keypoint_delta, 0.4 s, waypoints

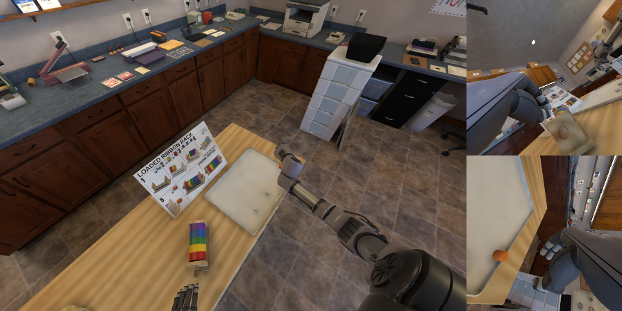R 286 745 584, 58 65 50, -65 0 76, 47, tips 15 16 124, 23 78 125, 5 78 125, -14 78 121, -35 79 109. L -130 750 7, -2 53 85, 1 85 -53, 0, tips 15 -41 124, 21 -51 125, 5 -50 125, -11 -51 122, -29 -52 110. Base. Head -42 52. Camera 875, 0 79 62, 100 0 0

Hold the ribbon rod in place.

R500535500503500497497500503t500500500i500500500m500500500r500500500l501500500 L500534500500506498500498502t501495499i500503499m500501500r499499500l500500500 B500500500
